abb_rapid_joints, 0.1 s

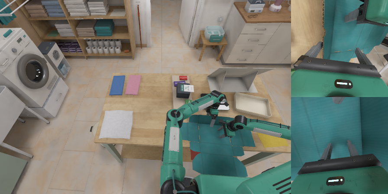R joints 79 48 -103 112 81 -60 -23, 509 -162 897, 1 26 -97, 100 -5 0, 50. L joints 79 -2 -90 56 101 -98 -35, 586 -81 957, -42 2 -91, -90 5 42, 110. Torso joints 706. Base. Camera 53 326 1988, 58 8 -81, 7 -100 -5
T_ROB_R: MoveAbsJ [79.1,47.8,-102.7,111.7,80.9,-59.6,-22.8], vmax, fine, tool0;
T_ROB_R: g_MoveTo 50.0;
T_ROB_L: MoveAbsJ [78.8,-1.8,-90.0,56.0,101.0,-98.4,-34.7], vmax, fine, tool0;
T_ROB_L: g_MoveTo 110.0;
Set_torso [705.7];
Set_base [0.0,0.0,0.0];

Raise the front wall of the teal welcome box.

T_ROB_R: MoveAbsJ [79.0,48.3,-102.7,112.4,80.5,-59.5,-22.0], vmax, fine, tool0;
T_ROB_R: g_MoveTo 50.3;
T_ROB_L: MoveAbsJ [78.9,-1.8,-90.0,56.0,101.1,-98.4,-34.6], vmax, fine, tool0;
